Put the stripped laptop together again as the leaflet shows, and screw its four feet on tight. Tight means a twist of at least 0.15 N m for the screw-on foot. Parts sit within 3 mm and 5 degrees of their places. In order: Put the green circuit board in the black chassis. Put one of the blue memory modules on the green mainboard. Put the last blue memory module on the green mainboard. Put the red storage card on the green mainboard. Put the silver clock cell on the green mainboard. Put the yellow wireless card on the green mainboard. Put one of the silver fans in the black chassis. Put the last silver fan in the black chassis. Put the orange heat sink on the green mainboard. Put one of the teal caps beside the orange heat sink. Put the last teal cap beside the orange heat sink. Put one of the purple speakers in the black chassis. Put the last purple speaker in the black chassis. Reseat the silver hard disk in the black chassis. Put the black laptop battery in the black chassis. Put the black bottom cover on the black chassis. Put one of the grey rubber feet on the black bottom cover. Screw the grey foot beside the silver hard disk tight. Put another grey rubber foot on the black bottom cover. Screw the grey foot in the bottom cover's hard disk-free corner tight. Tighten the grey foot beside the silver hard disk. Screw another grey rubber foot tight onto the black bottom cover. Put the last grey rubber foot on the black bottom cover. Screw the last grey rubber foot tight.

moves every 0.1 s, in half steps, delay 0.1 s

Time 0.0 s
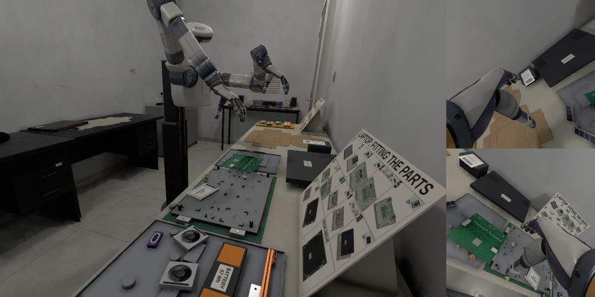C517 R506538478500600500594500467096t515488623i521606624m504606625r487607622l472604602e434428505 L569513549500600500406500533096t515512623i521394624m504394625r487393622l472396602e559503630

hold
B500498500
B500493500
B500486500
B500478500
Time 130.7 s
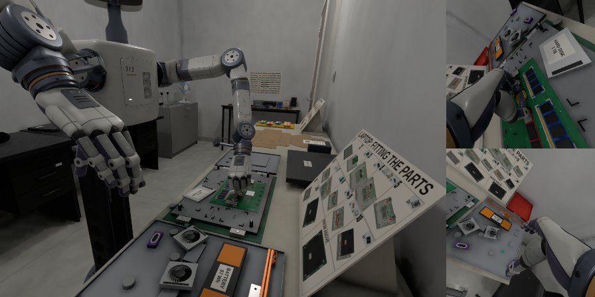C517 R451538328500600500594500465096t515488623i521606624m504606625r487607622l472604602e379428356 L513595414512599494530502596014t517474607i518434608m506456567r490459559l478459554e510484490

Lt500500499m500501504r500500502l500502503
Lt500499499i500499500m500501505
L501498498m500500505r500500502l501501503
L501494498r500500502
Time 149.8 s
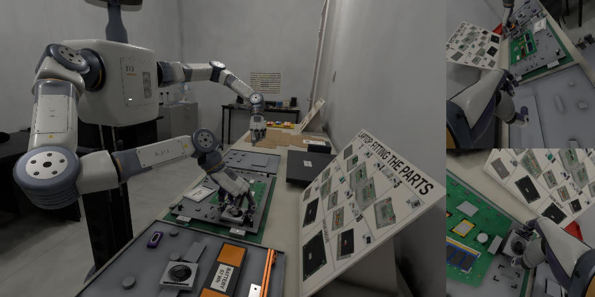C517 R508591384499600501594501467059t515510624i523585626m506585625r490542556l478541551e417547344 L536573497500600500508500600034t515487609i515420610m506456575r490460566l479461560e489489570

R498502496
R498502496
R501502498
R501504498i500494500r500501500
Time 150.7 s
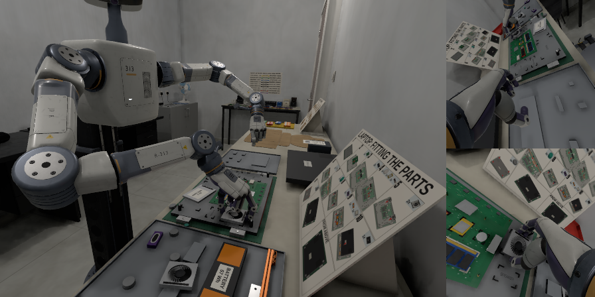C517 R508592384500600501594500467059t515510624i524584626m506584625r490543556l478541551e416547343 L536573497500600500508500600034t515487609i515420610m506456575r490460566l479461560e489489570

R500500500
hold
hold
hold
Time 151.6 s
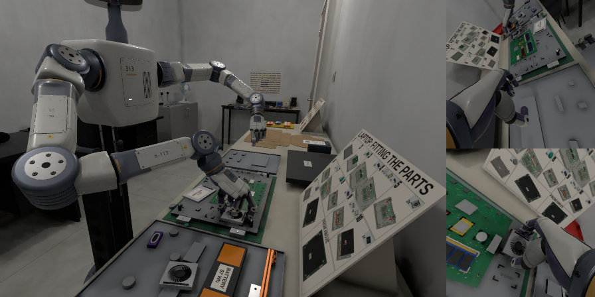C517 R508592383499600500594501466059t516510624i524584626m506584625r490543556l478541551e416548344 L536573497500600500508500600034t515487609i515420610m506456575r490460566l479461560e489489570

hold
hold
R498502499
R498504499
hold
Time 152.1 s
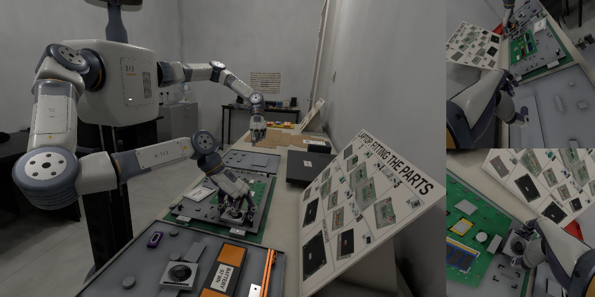C517 R508592383500600500594500466059t516510624i524584626m506584625r490543556l478541551e416548344 L536573497500600500508500600034t515487609i515420610m506456575r490460566l479461560e489489570

R500506500
hold
R500500500
hold
hold
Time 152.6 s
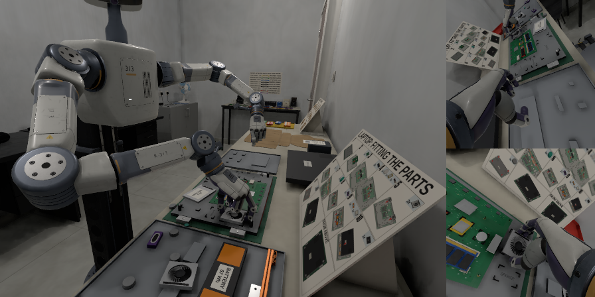C517 R508592383500600500594500466059t516510624i524584626m506584625r490543556l478541551e416548344 L536573497500600500508500600034t515487609i515420610m506456575r490460566l479461560e489489570

hold
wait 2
R500498500
hold
R502498501
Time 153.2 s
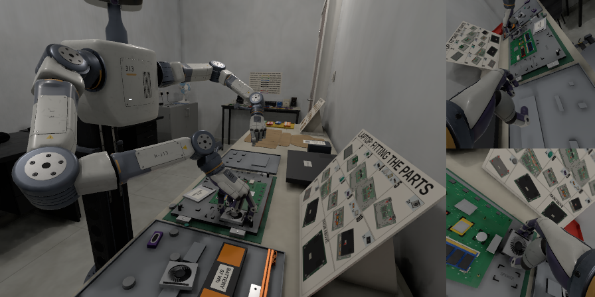C517 R508592383499600500594501466059t516510624i524584626m506584625r490543556l478541551e416548344 L536573497500600500508500600034t515487609i515420610m506456575r490460566l479461560e489489570

hold
R502500501
R502502501
hold
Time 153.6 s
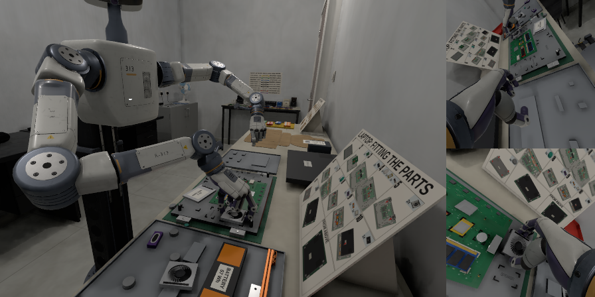C517 R508592384499600500594501466059t516510624i524584626m506584625r490543556l478541551e416548344 L536573497500600500508500600034t515487609i515420610m506456575r490460566l479461560e489489570

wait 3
R500502500
R500504500
R500506500
hold
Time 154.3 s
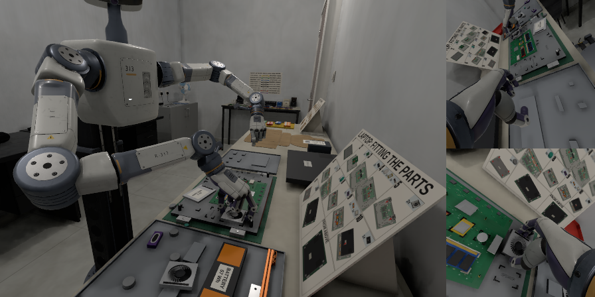C517 R508592384500600500594500466059t515510624i524584626m506584625r490543556l478541551e416548344 L536573497500600500508500600034t515487609i515420610m506456575r490460566l479461560e489489570

R500500500t501514499m499494500
hold
hold
hold
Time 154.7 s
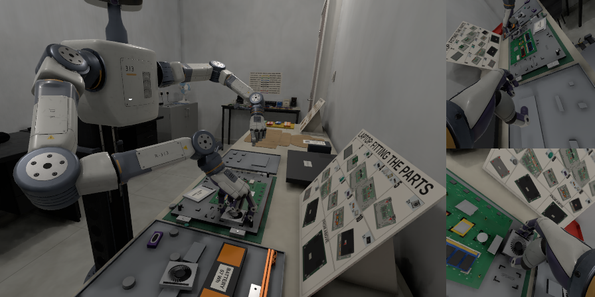C517 R508592384500600500594500466059t515510624i524584626m505584626r490543556l478541551e416548344 L536573497500600500508500600034t515487609i515420610m506456575r490460566l479461560e489489570

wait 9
R501504498
hold
hold
hold
hold
hold
R500504497
hold
hold
hold
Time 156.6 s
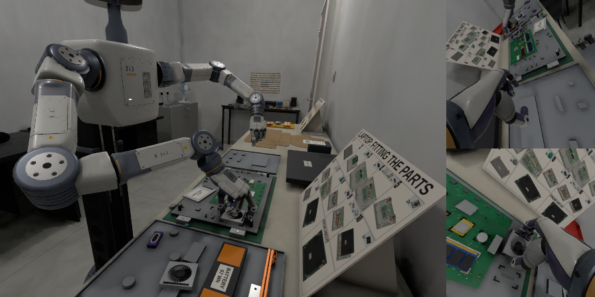C517 R508592384500600500594500466059t515510624i524584626m505584625r490543556l478541551e416548344 L536573497500600500508500600034t515487609i515420610m506456575r490460566l479461560e489489570

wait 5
R500502497t501511500i500496500m500495500
Rt500504500i500499500m500498500
Rt500499500i500501500m500501500
Rt500497500i500503500m500503500
R501502498t500495500i500505500m500506500
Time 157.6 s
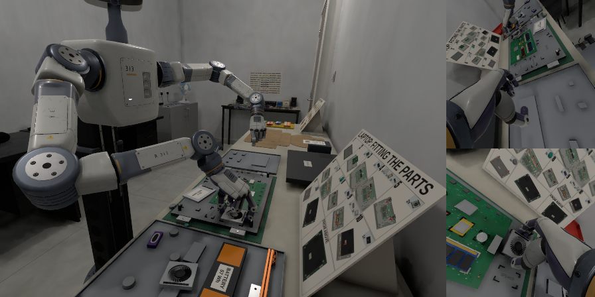C517 R508592384500600500594500466063t516507625i524586626m506585625r490543556l478541551e416548344 L536573497500600500508500600034t515487609i515420610m506456575r490460566l479461560e489489570

Rt500494500i500505500m500507500r500498503l501499504
Rt500496500m500507500r500497504l500499503
Rm501505500r500498506l501498506
Rm501504500l500499503
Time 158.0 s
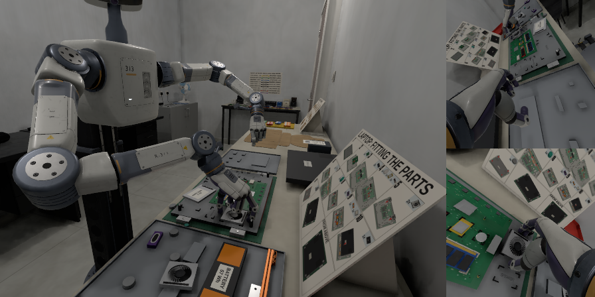C517 R508592383500600500594500466074t516502625i524590626m506591625r490540560l478540555e416548344 L536573497500600500508500600034t515487609i515420610m506456575r490460566l479461560e489489570

R500498500t500501500l500500503
R500492500r500500502l500500502
R500486500m500499501r500500502
R500484500t500505500i500496500m500494501r500500503l501499502
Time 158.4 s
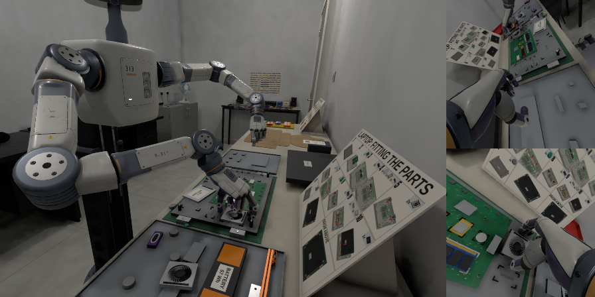C517 R508591383499600501594501466074t515503625i524590626m507594625r490540564l478539558e416548344 L536573497500600500508500600034t515487609i515420610m506456575r490460566l479461560e489489570

R500490500t500511500i500490500m500488500
Rt499511500i500490500m500488500
R500500500t499500500i500501500m500500499
Rt500505499i500499499m500498499r500500499l500501499
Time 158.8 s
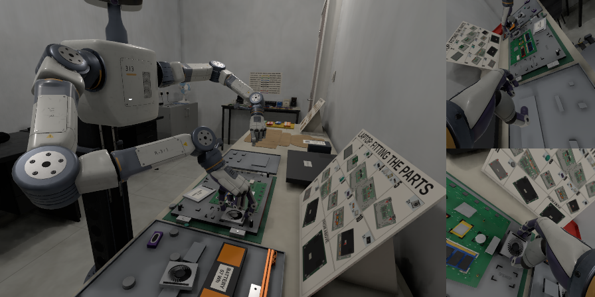C517 R508590383499600500594501466055t515512625i524582626m507582626r490540566l479539560e417547343 L536573497500600500508500600034t515487609i515420610m506456575r490460566l479461560e489489570

Rt500503500i500496500m500495500r501500500l500501500
Ri500495500m500495500r500500501
Rt500500501i500499500m499500500r500500501l500500501
Rt500506499i500498499m500499499r500500499l500500499
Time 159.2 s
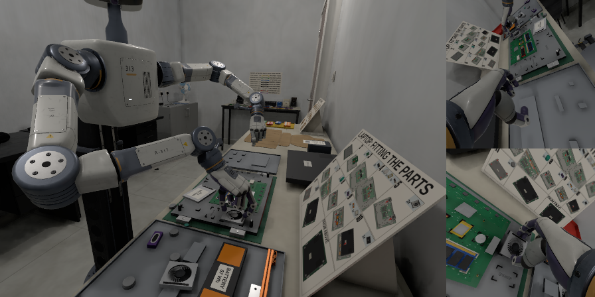C517 R508589383499600500594501466049t515515625i524579626m506579625r490540566l479539560e417547343 L536573497500600500508500600034t515487609i515420610m506456575r490460566l479461560e489489570

Rt500504500i500495500m500495500r500500499l500499500
Rt500505499m500496500
R499498502t500504500i500496500m500496500r500500501l500500501
Ri500496500m500496500
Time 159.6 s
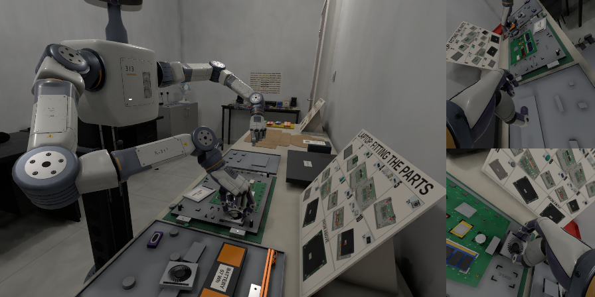C517 R508589384499600500594501466039t515521624i524574625m506575625r490540566l479539560e417547343 L536573497500600500508500600034t515487609i515420610m506456575r490460566l479461560e489489570

Rm500496500
Rt500502500m500499500l500500499
Rt500507499i499496500m500498500r500500498l500500498
Rt500501500i500498500m500499500r500500499l501500500
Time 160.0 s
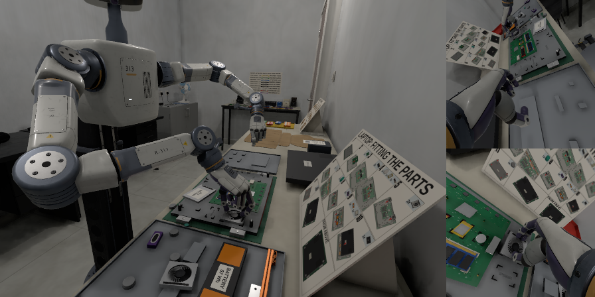C517 R508589384499600501594501466032t515525624i524570625m506572625r490540566l478539559e417547343 L536573497500600500508500600034t515487609i515420610m506456575r490460566l479461560e489489570

Rt500498500i500501500r499500500l500500501
Rr500500501l500500501
R500502500
R500504500
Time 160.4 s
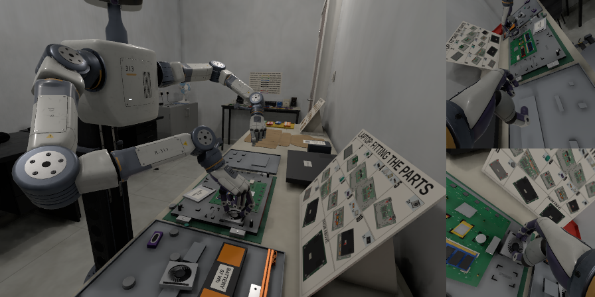C517 R508589384500600500594501466033t515523624i524571626m506571625r490540566l479539560e417547343 L536573497500600500508500600034t515487609i515420610m506456575r490460566l479461560e489489570

R500504500
R500504500
R500504500
R500504500
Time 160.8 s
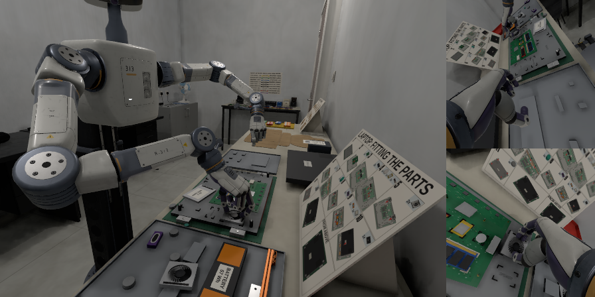C517 R508590384499600501594501466033t515523624i524571625m506571625r490540566l479539560e416547344 L536573497500600500508500600034t515487609i515420610m506456575r490460566l479461560e489489570

R500504500
R499506502
R500508503
R502508501
R500510500
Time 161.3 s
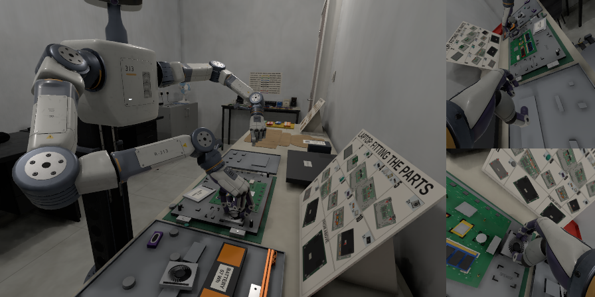C517 R508590384500600500594500466033t515522624i523571625m506571625r490540566l479539560e416548344 L536573497500600500508500600034t515487609i515420610m506456575r490460566l479461560e489489570

hold
R500512500
R500514500
R500502500500500500500t501501501
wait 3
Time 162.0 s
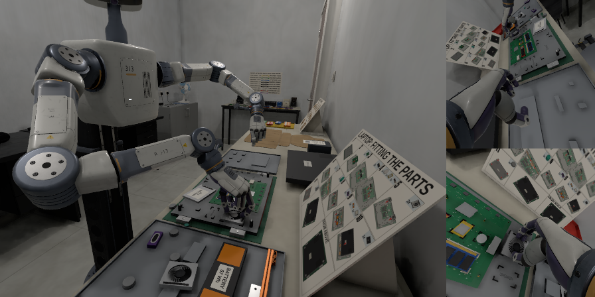C517 R509590384500600501594500466034t515522625i524571625m506571625r490540566l479539560e416548344 L536573497500600500508500600034t515487609i515420610m506456575r490460566l479461560e489489570

hold
hold
R500500500499500502500t500504500i500496500m500496501
R498498499t500506499i500498500m500499500r500500499l500500499
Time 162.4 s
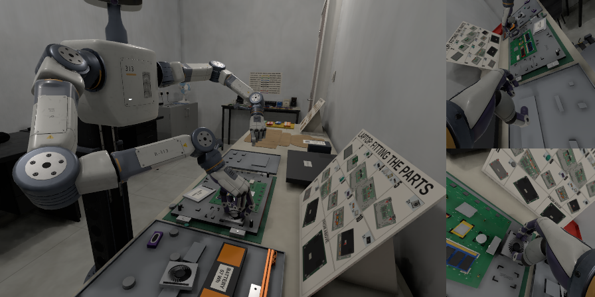C517 R508590384500600501594500466033t515523625i524571625m506571625r490540566l479539560e417548344 L536573497500600500508500600034t515487609i515420610m506456575r490460566l479461560e489489570

R500498497500500500500t501511498i500495499m500497499r500500497l500500498
R500498497t501515496i499493498m500494498l501500497
Rt500502500i500496500m500496500r500500501l500500501
Rt499498501i500498501m500492501l500500502
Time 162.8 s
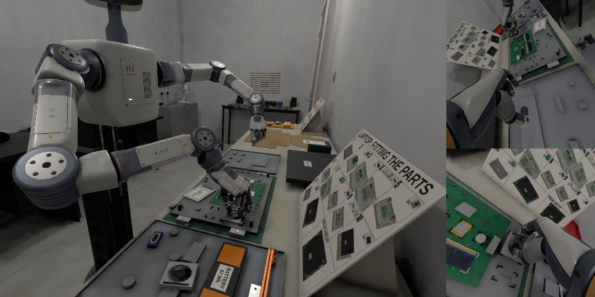C517 R508590383499600500594501466013t516536622i523564624m506565624r490540563l479539557e416547344 L536573497500600500508500600034t515487609i515420610m506456575r490460566l479461560e489489570

Rt499497502i501499501m500497501
Rt500501501i500496500m500496500
Rt500503500i500495500m500497500
Rt500503499i500498499m500497499
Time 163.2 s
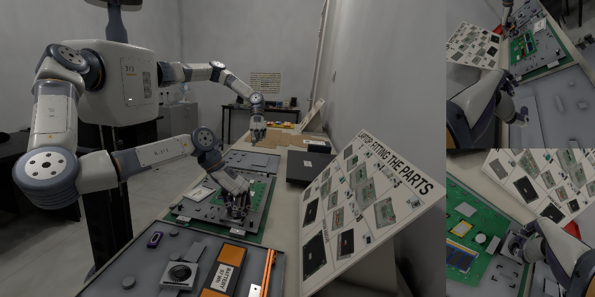C517 R508590383499600500594501466012t515533624i524561625m506560625r490540566l479539560e416547344 L536573497500600500508500600034t515487609i515420610m506456575r490460566l479461560e489489570

Rt500501500i500498500m500499500
Rt500503499m500499499
Rt501508498i499496499m500497499r500500497l500500498
Rt500498500i500501500m500501500r500500501l501500500
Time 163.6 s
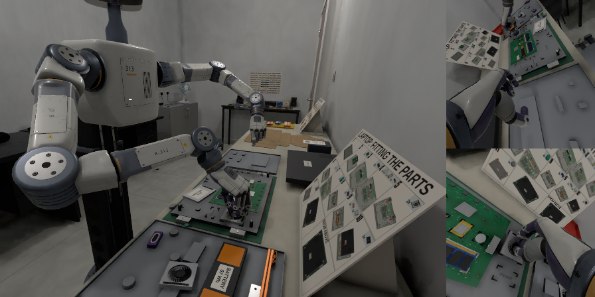C517 R508590383500600500594501466004t516538623i523558625m506557624r490540565l478539559e416547344 L536573497500600500508500600034t515487609i515420610m506456575r490460566l479461560e489489570

Rt500501500i500499500m500499500r500500501
Rt500504499i500498500m500498500r500501498l500501498
Rt501509497i499495498m500496498r500500497l500500497
Rt499496501i500501500m500502501r500500501l500500501
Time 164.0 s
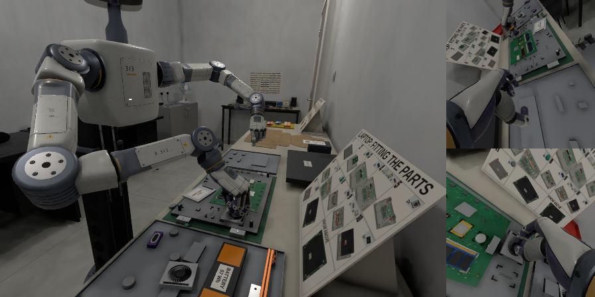C517 R508590383500600500594501466000t516543622i523555624m506555624r490541563l479540557e416547344 L536573497500600500508500600034t515487609i515420610m506456575r490460566l479461560e489489570

Ri501503501r500500502l500500502
Rr500500502l500500502
R500502500t500497501
R500504500
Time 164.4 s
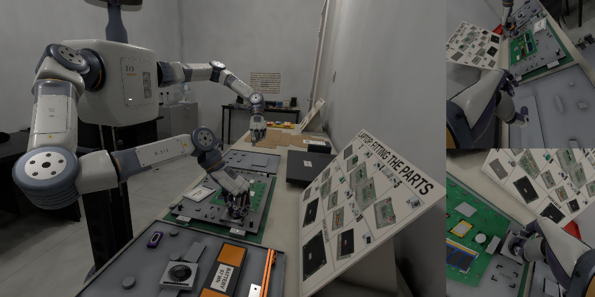C517 R508590383500600500594501466008t515536624i524558625m506558625r490540566l479539559e416547344 L536573497500600500508500600034t515487609i515420610m506456575r490460566l479461560e489489570

R500506500
R500506500
R500506500
hold
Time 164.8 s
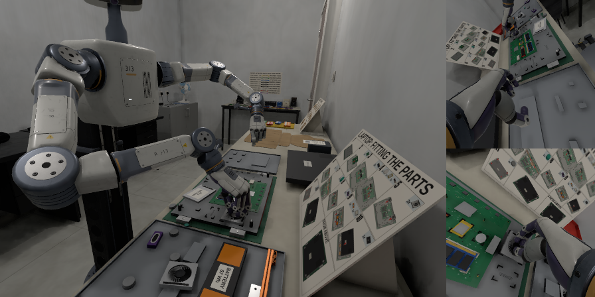C517 R508590383500600500594500466008t515535624i524558625m506558625r490540566l479539559e416548344 L536573497500600500508500600034t515487609i515420610m506456575r490460566l479461560e489489570

R500508500
R500510500
R500512500
R500514500
R500516500i499501500
Rt501500501i499501501
Rt502500501
R498518499
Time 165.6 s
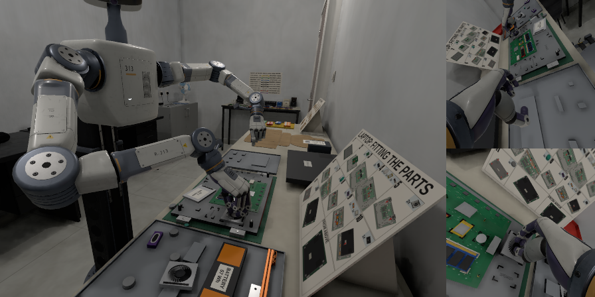C517 R508590384500600501594500466008t514535625i523558626m506558625r490540566l479539559e416548344 L536573497500600500508500600034t515487609i515420610m506456575r490460566l479461560e489489570

Ri501501500
R497522497t503500500
hold
R501502498
Ri500501500
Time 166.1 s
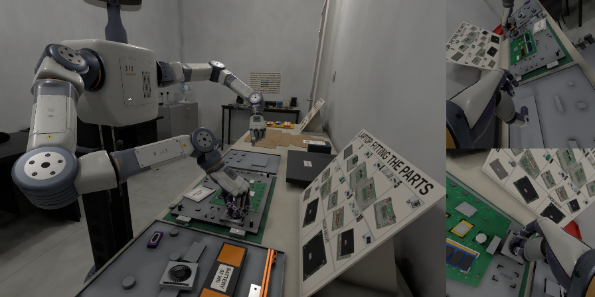C517 R508590384499600501594501466008t515536624i524559626m506558625r490540566l479539559e416548344 L536573497500600500508500600034t515487609i515420610m506456575r490460566l479461560e489489570

hold
Rt499500500
R497502500i500499500
Ri500499500
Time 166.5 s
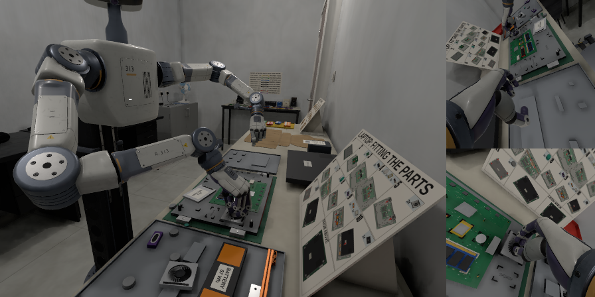C517 R508590384500600501594501466008t516536624i524559625m506558625r490540566l479539559e416548344 L536573497500600500508500600034t515487609i515420610m506456575r490460566l479461560e489489570

R498500499t499492500i500507500m500507500
R498486499t499489500i500510500m500508500
R497472497t499490500i500508500m500506500
R492460491500506500500t500487500i500512500m500512500
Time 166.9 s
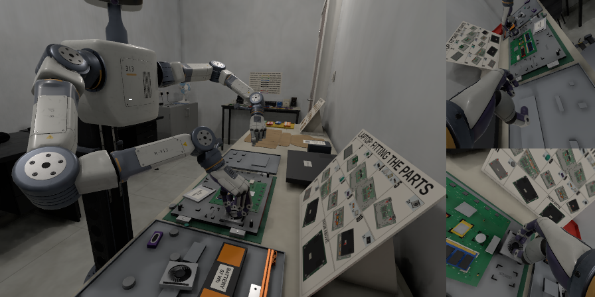C517 R508587383500600500594501466025t515526624i524567625m506566625r490540566l479539559e416547343 L536573497500600500508500600034t515487609i515420610m506456575r490460566l479461560e489489570

R484464481498512499500t500495500i500505500m500507500
R479476469497522497500t500492500i500508500m500510500
R475490461497530497500t500496500i500504500m500505500
R474494460497534497500t500494500i500506500m500506500
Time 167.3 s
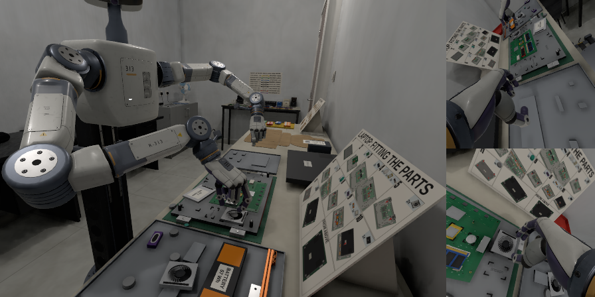C517 R504582377501600499588499452044t515517624i524576626m506577625r490540566l479539559e414546341 L536573497500600500508500600034t515487609i515420610m506456575r490460566l479461560e489489570

R475494461496534499500t500495500i500505500m500505500
R474494462496534499500t500495500i500505500m500505500
R474494460496534499500t500495500i500505500m500505500e490496494
R472496458496534499500
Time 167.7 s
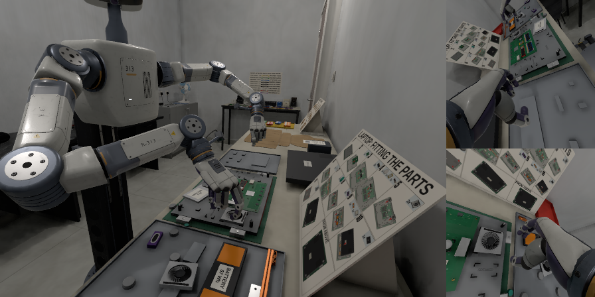C517 R498581369502600496573496432056t514511624i524583626m506583625r490540566l479539559e411546340 L536573497500600500508500600034t515487609i515420610m506456575r490460566l479461560e489489570

R472496458494534498500t501495500i500504500m500504500
R472496458495534496500
R471496457497534497500t500496500i500504500m500504500
R469496456496534499500t500497500
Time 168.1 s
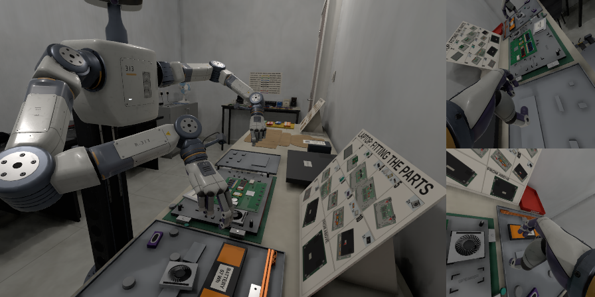C517 R492580359503600493554492416065t515507625i524587626m506587625r490540566l479539559e408546340 L536573497500600500508500600034t515487609i515420610m506456575r490460566l479461560e489489570

R470496459496534499500t500496500i500504500m500504500
R468496460496536499500
R470498461496534499500t500496500i500504500m500504500
R470500459496534499500t500497500e490496494
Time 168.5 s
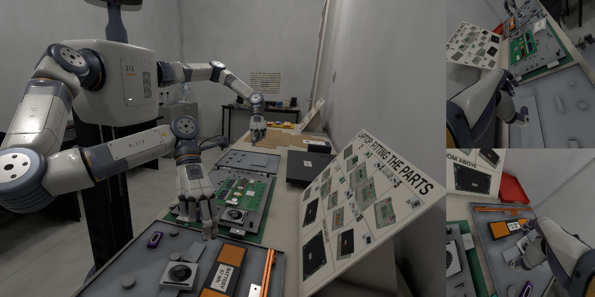C517 R486579351502599489531489406074t515503625i524591626m506591625r490540566l479539559e405547340 L536573497500600500508500600034t515487609i515420610m506456575r490460566l479461560e489489570

R469504456497534497500
R471510457495534496500
R472518458496532499500e490500497
R476524464496530499500e496488489
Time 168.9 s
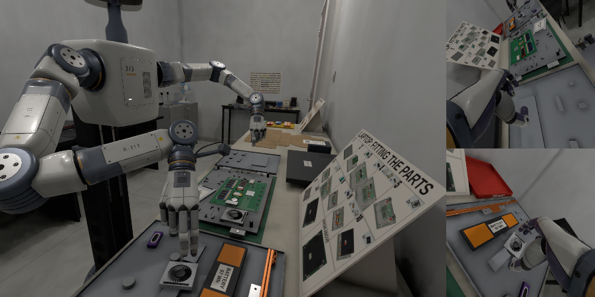C517 R480581341501599486506486401077t515501625i524593626m506593625r490540566l479539559e402547338 L536573497500600500508500600034t515487609i515420610m506456575r490460566l479461560e489489570

R480526468496526499500e499480486
R487522476497520497500
R492514485498514499500e501492496
R495508493
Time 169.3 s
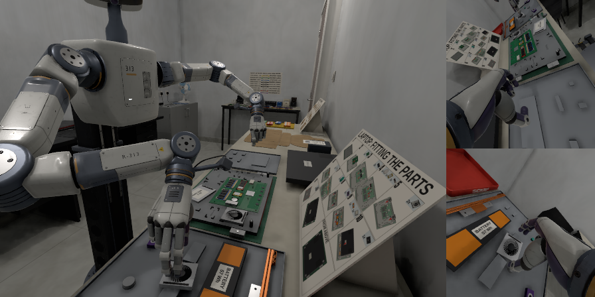C517 R476586336500599484491484402077t515501625i524593626m506593625r490540566l479539559e402544337 L536573497500600500508500600034t515487609i515420610m506456575r490460566l479461560e489489570

hold
hold
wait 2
R502500501502492501500
R502500501500482503500t500501500m500499500
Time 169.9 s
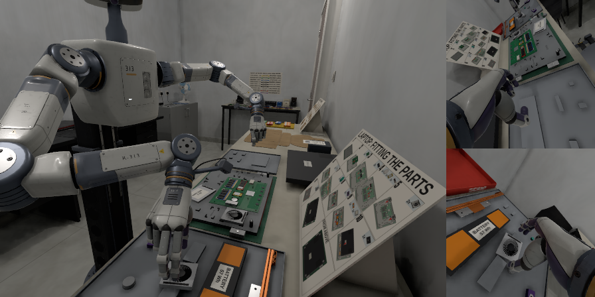C517 R476586335500599484491484402077t515501625i524593626m506593625r490540566l479539559e402543336 L536573497500600500508500600034t515487609i515420610m506456575r490460566l479461560e489489570

R498500499499474504500m500499500
R498500499500468506500
R500502497500464506500i500499500
R501502498500462506500i500501500
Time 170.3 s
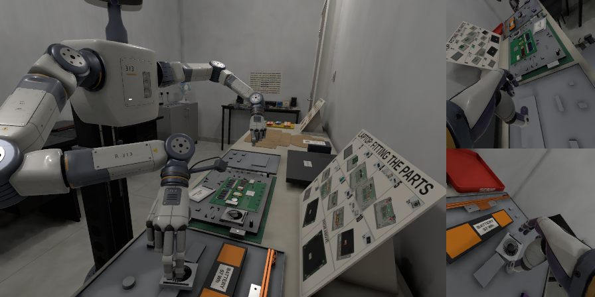C517 R476586335499599484511484402076t515501625i524593626m506592625r490540566l479539559e397540333 L536573497500600500508500600034t515487609i515420610m506456575r490460566l479461560e489489570

R501502498500464506500i500499500
R500500497502464504500i500501500
R500500497502464504500t500505500i500498500m500497500
R500500497500464506500t500499500i500501500m500499500e473466482
